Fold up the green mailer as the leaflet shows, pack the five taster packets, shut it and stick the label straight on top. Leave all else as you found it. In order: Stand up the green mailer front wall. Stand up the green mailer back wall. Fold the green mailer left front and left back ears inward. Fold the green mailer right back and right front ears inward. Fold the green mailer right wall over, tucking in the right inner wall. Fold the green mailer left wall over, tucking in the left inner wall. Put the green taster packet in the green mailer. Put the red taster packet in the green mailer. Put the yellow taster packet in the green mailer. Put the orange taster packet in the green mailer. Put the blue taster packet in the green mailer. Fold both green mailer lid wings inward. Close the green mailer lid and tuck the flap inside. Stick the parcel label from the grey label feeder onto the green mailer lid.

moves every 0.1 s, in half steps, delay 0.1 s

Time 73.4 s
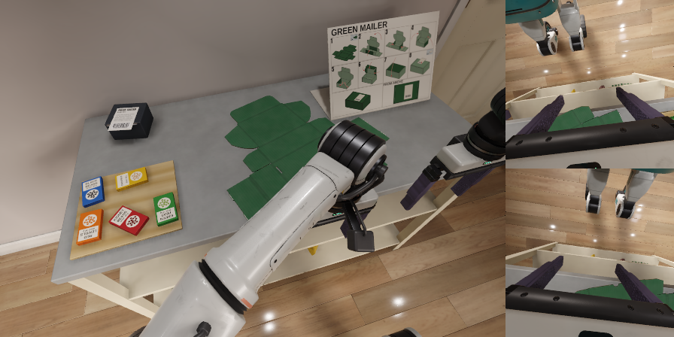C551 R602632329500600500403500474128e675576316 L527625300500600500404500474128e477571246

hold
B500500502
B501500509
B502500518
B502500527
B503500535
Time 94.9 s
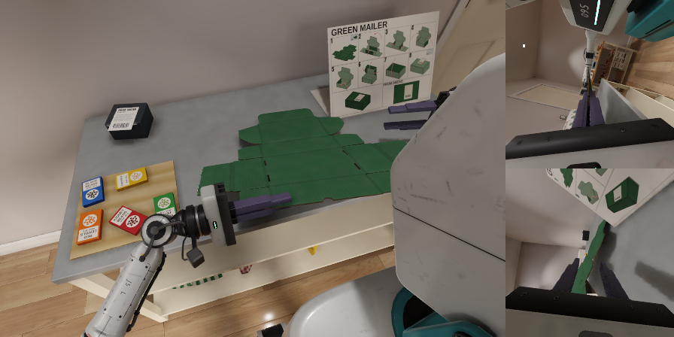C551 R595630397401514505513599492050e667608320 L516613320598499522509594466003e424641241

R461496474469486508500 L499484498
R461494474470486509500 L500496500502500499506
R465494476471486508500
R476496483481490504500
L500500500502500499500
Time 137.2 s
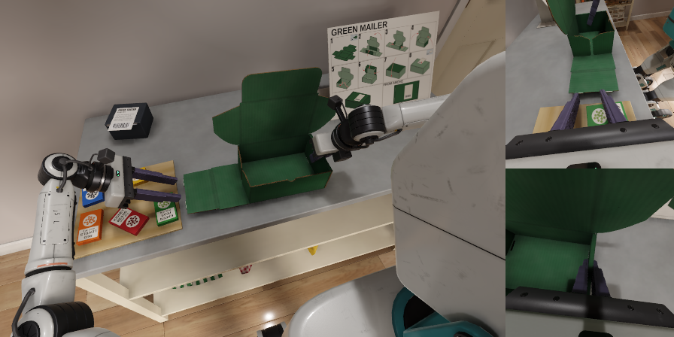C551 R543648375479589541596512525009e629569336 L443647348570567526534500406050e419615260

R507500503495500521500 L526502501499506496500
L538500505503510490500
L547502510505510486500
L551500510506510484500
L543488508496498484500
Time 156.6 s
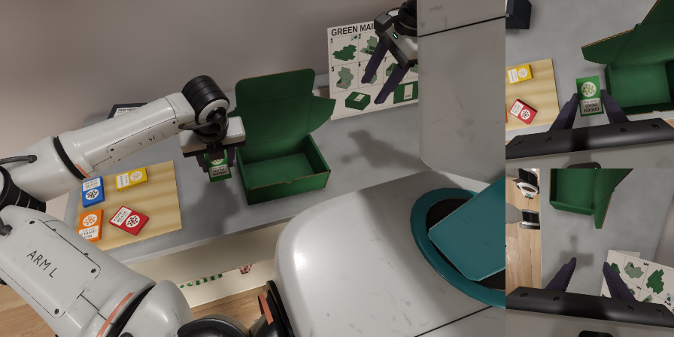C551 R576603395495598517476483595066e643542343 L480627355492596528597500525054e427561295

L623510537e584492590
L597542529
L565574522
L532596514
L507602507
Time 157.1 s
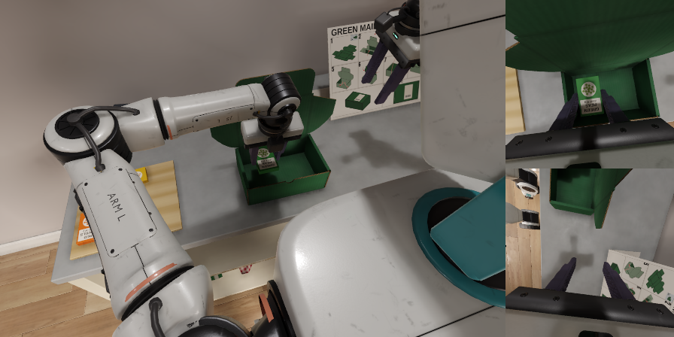C551 R576603395495598517476483595066e643542343 L506638364492596528597501524054e445567313

L497586502
L496562501
L498532501
L500510500
hold
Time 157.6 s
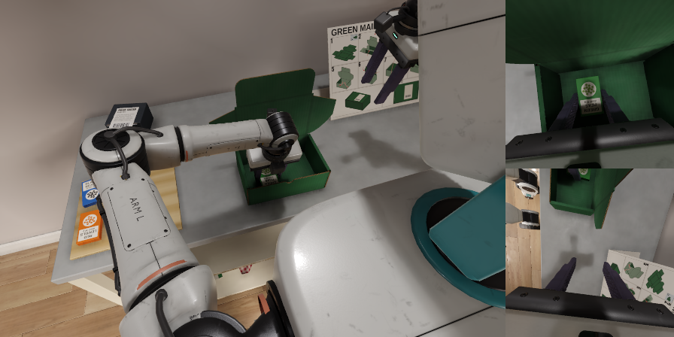C551 R576603395495598517476483595066e643542343 L506655364493596528597500524054e445575313

L499500498
hold
hold
L500500500500500500518
hold
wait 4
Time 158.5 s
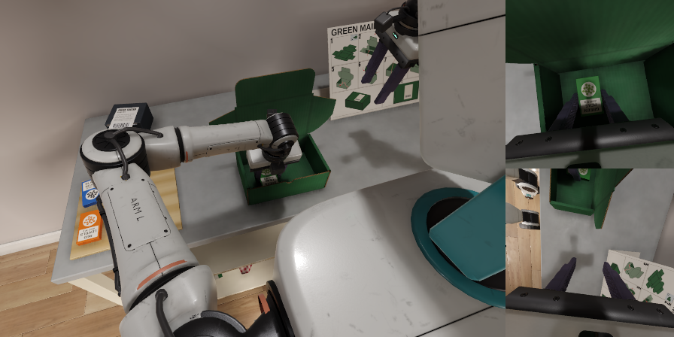C551 R576603395495598517476483595066e643542343 L506655364493596528597500524073e445575313

hold
hold
L500472500
L500424497e494452495
L494394492
L482388486
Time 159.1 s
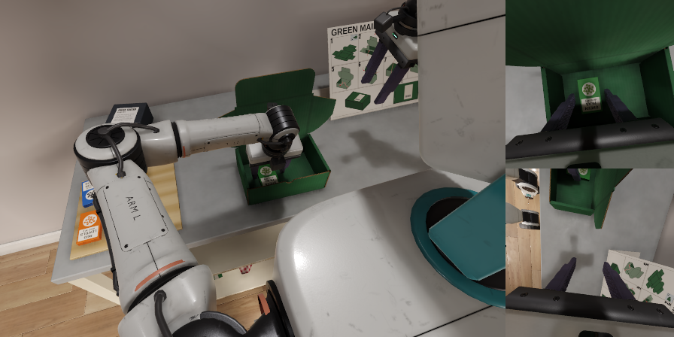C551 R576604395495598517476483596066e643543343 L506644364493595529597500524072e443567312

L454410481
L417446471
L390476464500498500500
L381492462500494500500
L379504462498486501500e433506408
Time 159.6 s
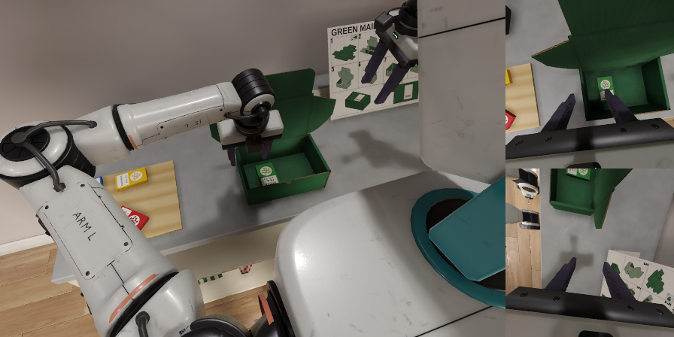C551 R576603395495598517476483595066e643543343 L486627356493595529597499525072e426562293

L379510459498476501500
L380514456498466501500
L380520453498456501500
L382522452498452501500
L382522452498452501500
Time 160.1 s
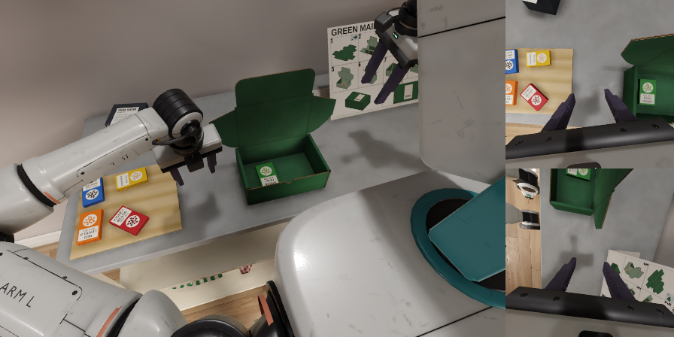C551 R576603395495598517476483595066e643543343 L453631344485596525585499553072e413567268

L380522453498452501500e484510423
L380522453500450500500
L384520453500450500500
L387520453498452501500
L413516464500464503500
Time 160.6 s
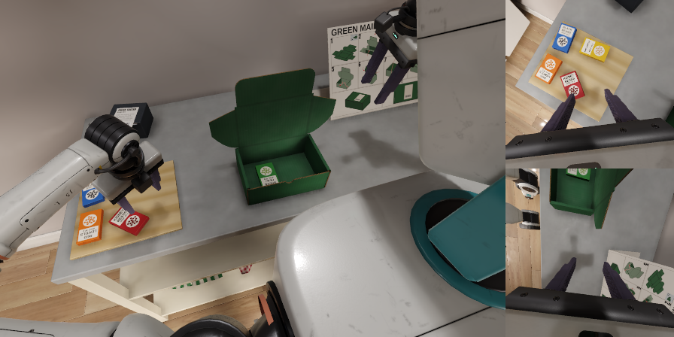C551 R576603395495598517476483595066e643543343 L420637331476596515552499586072e411571249

L457508482500482503500
L489500495
L498498501
hold
hold
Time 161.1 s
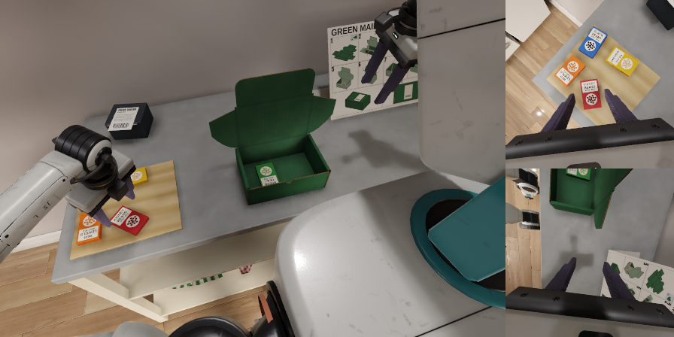C551 R576603395495598517476483595066e643543343 L411638328473596512541500591072e411571247

hold
L500526500
L500552500
L498556501
L498548501
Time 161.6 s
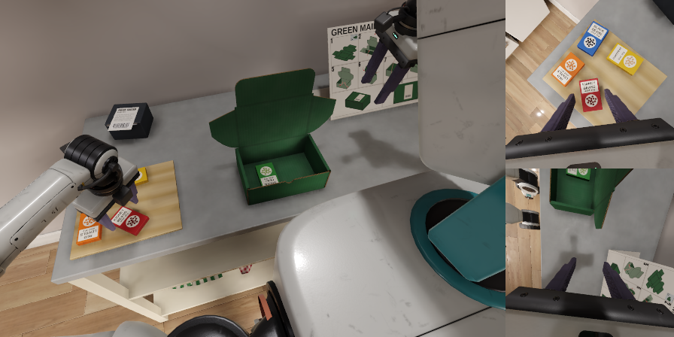C551 R576603395495598517476483595066e643543343 L411647328473596512541500591072e410573248

L500540500
L500532500
L500518500
hold
hold
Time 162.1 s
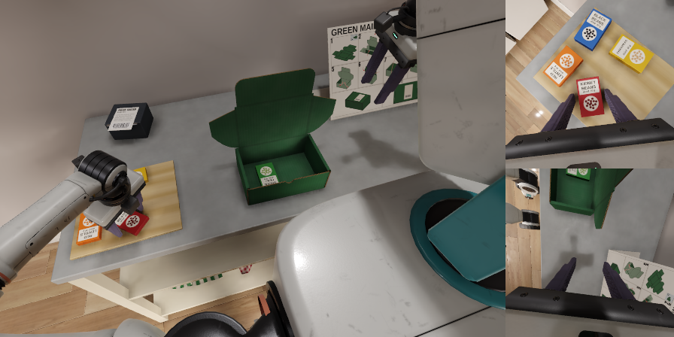C551 R576603395495598517476483595066e643543343 L411654328473596512541500591072e410574248

hold
L500500500500498500477
hold
hold
hold
hold
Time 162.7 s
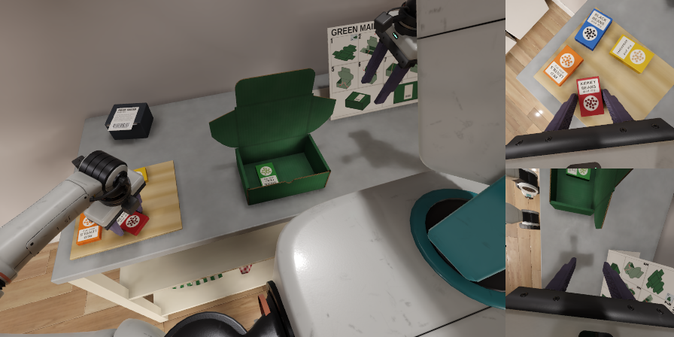C551 R576603395495598517476483595066e643543343 L411654328473596512540500592054e410574249

hold
L501494502
L508458504e499488498
L519422509500504500500e501478502
L542412517500512500500e502474513
L567422528500522500500e502482533
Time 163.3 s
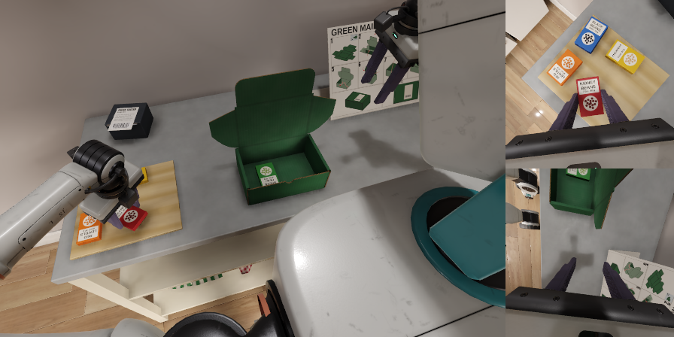C551 R576603395495598517476483595066e643542343 L414642329473596513542500591054e410570250

L591446540498536501500e504484554
L614470549499548498500e508478566
L625480553499552498500e511480573
L625482553500554500500e517482579
L626484552502554499500
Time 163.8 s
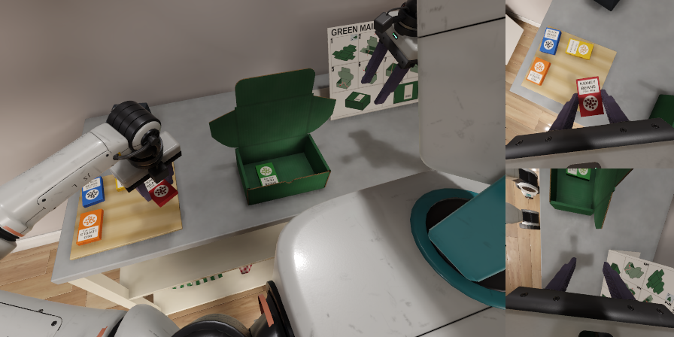C551 R576603395495598517476483595066e643543343 L443631341480596521574501567054e413565268

L626484552500552497500
L628484551499548498500
L628486548502540499500
L628492544502528499500e558484591
L627496539502516499500e572484593
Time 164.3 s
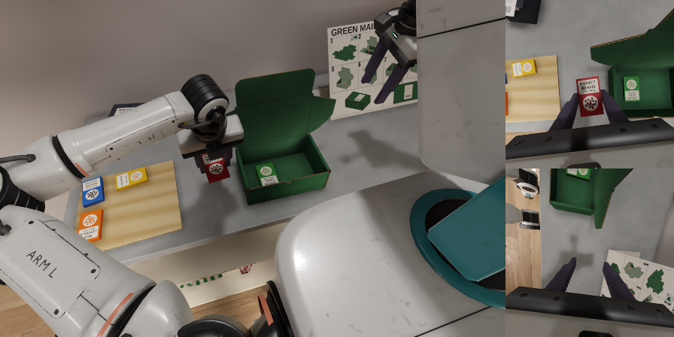C551 R576603395495598517476483595066e642542343 L478627355491596528596501529054e426561294

L629500538502506499500e587488593
L629502535e594496585
L628504534e601494575
L622512533e604504566
L594542528e581524548
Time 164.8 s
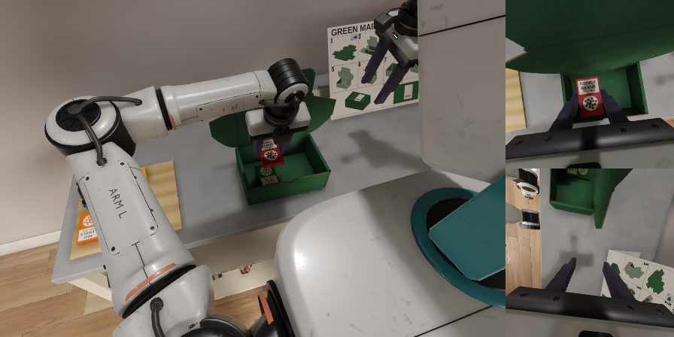C551 R576603395495598517476483595066e643542343 L514628365492596528597501524054e453560317

L561574520e554538530
L528594515
L506600508
L497586502
L496562501
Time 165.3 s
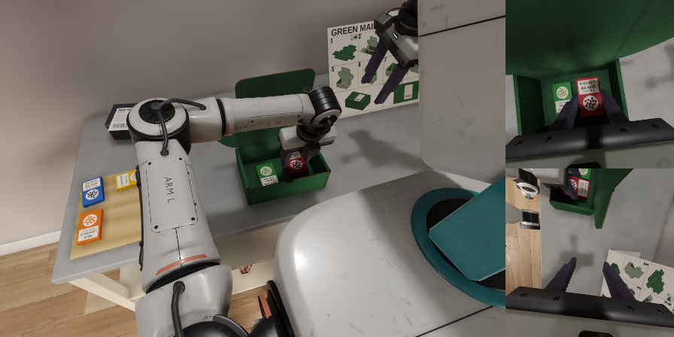C551 R576603395495598517476483595066e643542343 L526649369493596528597500524054e462572322

L498532501
hold
hold
hold
L497500500500502500518
hold
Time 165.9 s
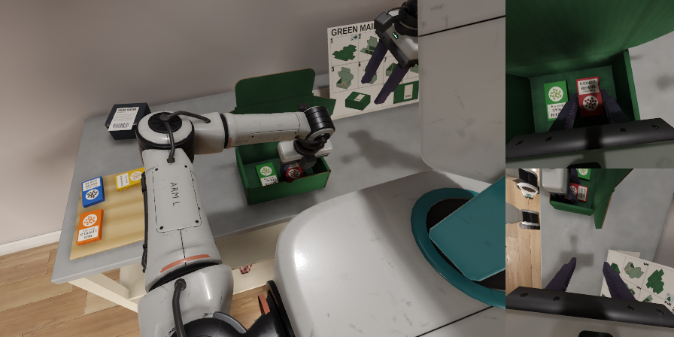C551 R576603395495598517476483595066e643542343 L525655369493596529597500524054e462574322

hold
hold
hold
hold
L502470499
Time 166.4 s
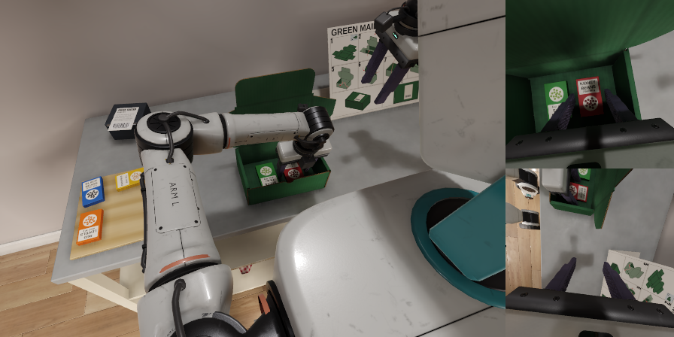C551 R576603395495598517476483595066e643543343 L525655369493596529597500524072e462574322

L502418496
L491386491
L471384484
L439410477
L402452470
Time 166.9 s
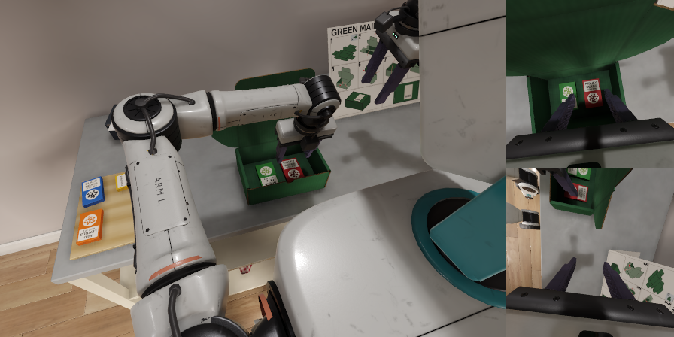C551 R576603395495598517476483595066e643543343 L521631367493595529597500523072e454561317

L375482464e395488430
L369496462e397496419
L368500464498494501500
L366502468498488501500
L369506479498476501500
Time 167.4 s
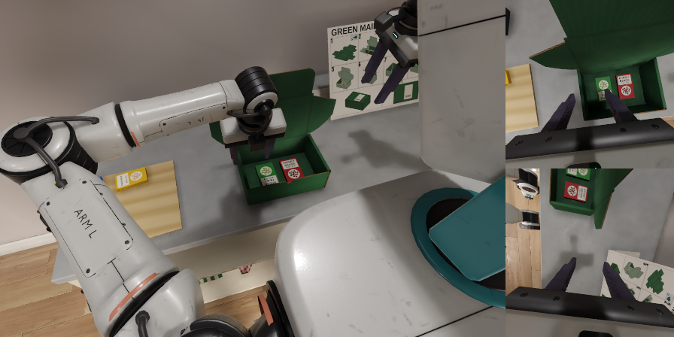C551 R576603395495598517476483595066e643542343 L487627357493595529596499526072e426561294

L374510490498460501500
L387512500498450501500
L401514507498446501500e489500478
L414514510498444501500
L419512511500444500500
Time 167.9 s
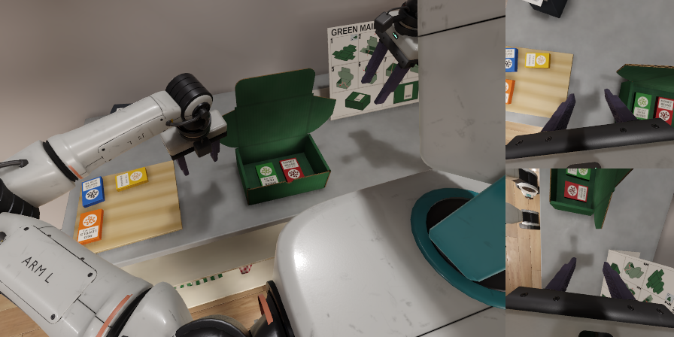C551 R576604395495598517476483595066e643543343 L456630356482596523578500563072e419563283

L419512511501446502500
L419512511500446503500
L421512510498446501500
L423512509500446500500
L423512509501446502500
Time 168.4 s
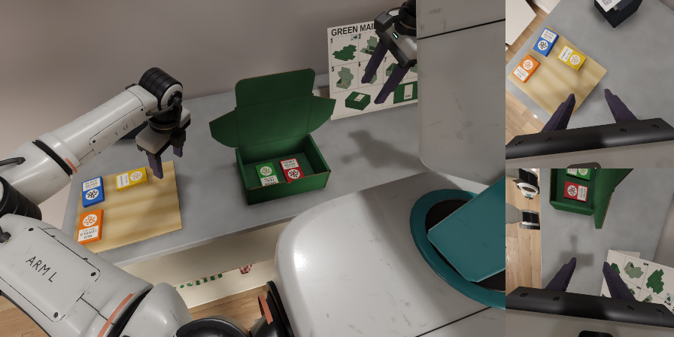C551 R576603395495598517476483595066e643543343 L434633359473596510535500594072e420566285

L423514509501446502500
L424514511501448502500
L424512511501448502500
L424512511501446502500
L425512512501448502500
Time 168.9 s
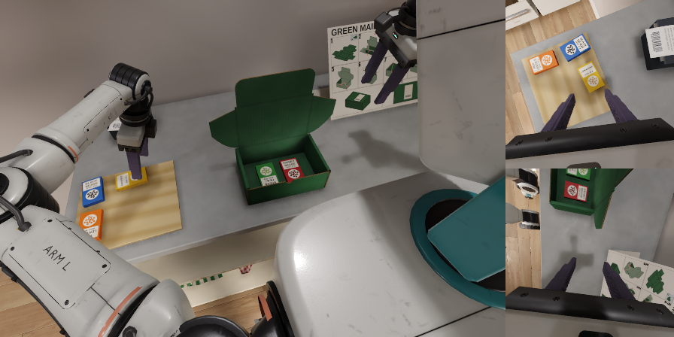C551 R576603395495598517476483595066e643543343 L412637361472596495484500599072e423568291

L444508508501460502500
L474504504501480502500
L491500501
hold
hold
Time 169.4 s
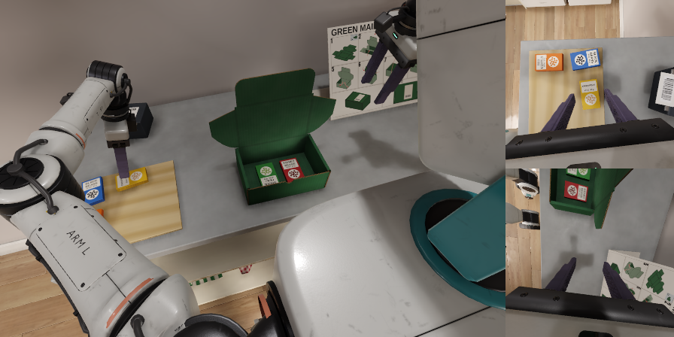C551 R576603395495598517476483595066e643543343 L402638363473596489460500592072e426570295

hold
L500526500
L500552497
L499556496e501514502
L498546497500502500500e500510503
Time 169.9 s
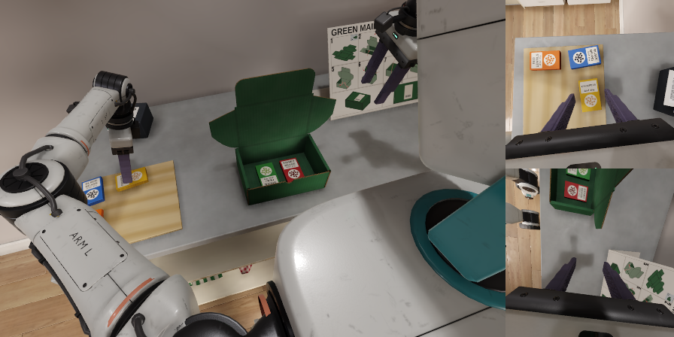C551 R576603395495598517476483595066e643543343 L402647362473596489461500592072e426573295

L500538500e501514502
L500534500e501520502
L500520500e501510502
hold
hold
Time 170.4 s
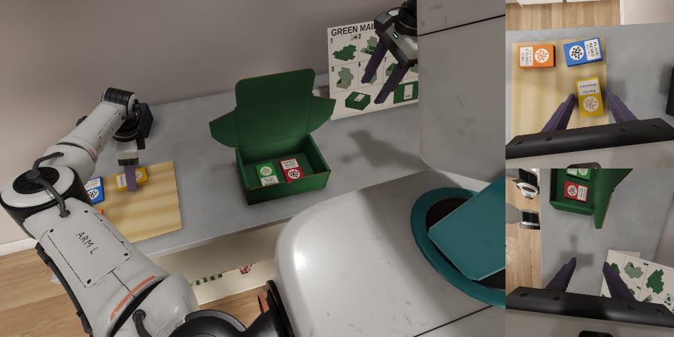C551 R576603395495598517476483595066e643542343 L402654362473596489462500592072e426575296

hold
L500500500500500500478
hold
hold
hold
hold
